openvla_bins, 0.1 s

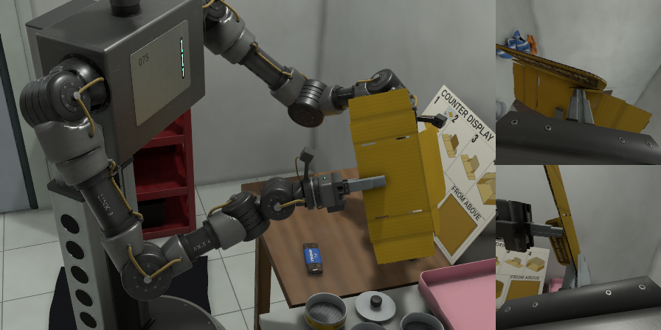R 265 32 1351, 98 -18 -12, -9 16 -98, 1. L 341 -35 1374, -2 49 -87, -22 -85 -47, 0. Camera 1142, 1 -82 -57

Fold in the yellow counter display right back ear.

128 128 128 132 127 128 0 129 128 134 128 128 128 0
